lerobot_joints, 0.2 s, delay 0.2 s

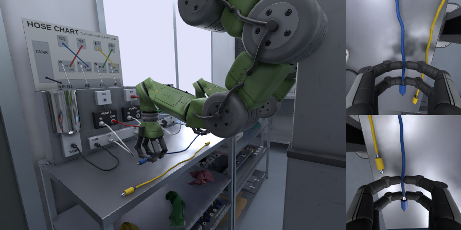R joints 1 -43 60 94 122 144 122, 353 -208 886, 1 -3 -100, 100 -1 1, 1, tips 19 -9 131, 18 8 131, -18 10 131, -18 -9 131. L joints -8 -56 77 84 45 -131 57, 349 170 890, 4 3 -100, -100 -3 -4, 2, tips 19 10 130, 18 -7 129, -18 -9 130, -18 9 130. Torso joints 746. Base. Camera -105 571 1163, 63 -75 -18, -77 -64 -5
{"right_j1.pos": 0.7, "right_j2.pos": -42.7, "right_j3.pos": 60.1, "right_j4.pos": 94.1, "right_j5.pos": 121.6, "right_j6.pos": 143.6, "right_j7.pos": 122.4, "right_grip.pos": 1, "right_thumb_x.pos": 18.6, "right_thumb_y.pos": -9.5, "right_thumb_z.pos": 130.6, "right_index_x.pos": 18.4, "right_index_y.pos": 7.7, "right_index_z.pos": 130.7, "right_middle_x.pos": -18.4, "right_middle_y.pos": 9.8, "right_middle_z.pos": 130.7, "right_ring_x.pos": -18.4, "right_ring_y.pos": -9.0, "right_ring_z.pos": 130.7, "left_j1.pos": -7.9, "left_j2.pos": -55.5, "left_j3.pos": 77.0, "left_j4.pos": 84.2, "left_j5.pos": 45.1, "left_j6.pos": -130.5, "left_j7.pos": 56.7, "left_grip.pos": 1, "left_thumb_x.pos": 19.0, "left_thumb_y.pos": 10.2, "left_thumb_z.pos": 129.8, "left_index_x.pos": 18.4, "left_index_y.pos": -7.4, "left_index_z.pos": 129.4, "left_middle_x.pos": -18.4, "left_middle_y.pos": -9.2, "left_middle_z.pos": 130.0, "left_ring_x.pos": -18.4, "left_ring_y.pos": 9.3, "left_ring_z.pos": 129.8, "t1.pos": 746.3, "forward.pos": 0.0, "left.pos": 0.0, "turn_left.pos": 0.0}

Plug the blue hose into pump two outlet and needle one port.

{"right_j1.pos": -2.5, "right_j2.pos": -45.0, "right_j3.pos": 75.5, "right_j4.pos": 87.5, "right_j5.pos": 117.8, "right_j6.pos": 149.6, "right_j7.pos": 99.5, "right_grip.pos": 0, "right_thumb_x.pos": 18.6, "right_thumb_y.pos": -3.8, "right_thumb_z.pos": 127.4, "right_index_x.pos": 18.4, "right_index_y.pos": -2.4, "right_index_z.pos": 125.0, "right_middle_x.pos": -18.4, "right_middle_y.pos": 0.4, "right_middle_z.pos": 125.4, "right_ring_x.pos": -18.4, "right_ring_y.pos": 0.8, "right_ring_z.pos": 125.8, "left_j1.pos": -9.3, "left_j2.pos": -53.2, "left_j3.pos": 79.2, "left_j4.pos": 95.6, "left_j5.pos": 49.1, "left_j6.pos": -138.2, "left_j7.pos": 40.3, "left_grip.pos": 0, "left_thumb_x.pos": 18.9, "left_thumb_y.pos": 5.5, "left_thumb_z.pos": 127.2, "left_index_x.pos": 18.4, "left_index_y.pos": -0.9, "left_index_z.pos": 125.7, "left_middle_x.pos": -18.4, "left_middle_y.pos": -0.8, "left_middle_z.pos": 125.2, "left_ring_x.pos": -18.4, "left_ring_y.pos": 1.2, "left_ring_z.pos": 125.3, "t1.pos": 750.1, "forward.pos": 0.1, "left.pos": 0.0, "turn_left.pos": 0.0}
